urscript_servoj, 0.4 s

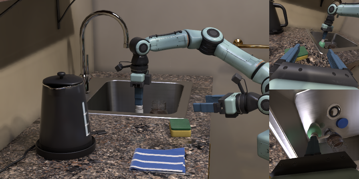R joints 75 39 76 70 -57 85 -142, 342 -523 186, 1 -1 -100, -75 -66 0, 0. L joints -45 28 -12 130 142 50 3, 307 -195 260, 40 -90 -17, -91 -41 0, 94. Torso joints 286. Camera 1319 860 716, -55 -79 -27, -82 57 0
servoj([1.3070, 0.6867, 1.3196, 1.2173, -0.9911, 1.4836, -2.4714]) # right
rq_move(255) # right
servoj([-0.7845, 0.4809, -0.2123, 2.2750, 2.4740, 0.8641, 0.0591]) # left
rq_move(0) # left
set_torso([0.286])

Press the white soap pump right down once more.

servoj([1.2983, 0.6877, 1.3158, 1.2010, -0.9841, 1.4979, -2.4795]) # right
servoj([-0.7849, 0.4819, -0.2116, 2.2692, 2.4726, 0.8589, 0.0625]) # left
